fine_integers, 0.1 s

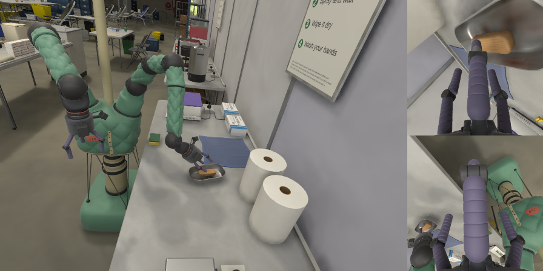R 571 104 261, 0 0 -100, 0 -100 0, 102. L 402 597 88, -18 72 -67, 8 -67 -74, 56. Camera 1212 427 759, -84 14 -52, 8 99 14
57065,10360,26086,31396,17,-39,10194,40227,59706,8767,-23044,-1898,1658,5644

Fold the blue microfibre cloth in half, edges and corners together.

57085,10383,26076,31409,16,-17,10197,40378,58773,12470,-23037,-1914,1681,5642
